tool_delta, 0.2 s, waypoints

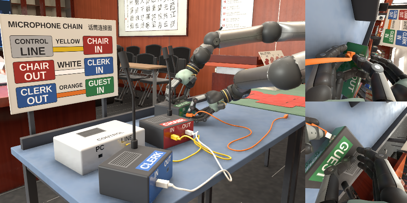R 86 260 1170, -55 82 -17, -79 -58 -20, 3, tips 0 -11 144, 23 10 147, 0 10 147, -23 10 147. L 158 298 1118, -92 39 -3, -39 -92 -3, 3, tips 0 -1 141, 23 -31 149, 0 -22 149, -23 19 112. Base. Camera 1135, 0 22 97, 100 0 0

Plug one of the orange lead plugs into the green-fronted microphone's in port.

R501494507501501500515t500486505i500500500r500500500 L504500502500500500497t500495497i500500500m500513496r500500500 B500500500
